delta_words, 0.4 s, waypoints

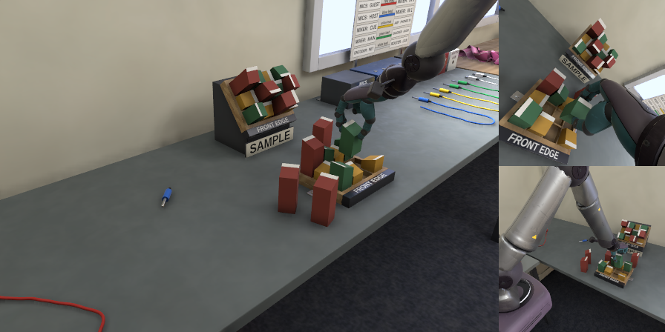R 243 370 889, 1 98 19, -67 -14 73, 33, tips 16 23 124, 23 71 125, 7 71 125, -10 43 56, -22 42 51. Base. Camera 502, 0 46 89, 100 0 0

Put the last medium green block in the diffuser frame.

R left 2 down 28 away 2 cw 1 close 15t501516496i499492498m499494499r500500500l501500500 B500500500
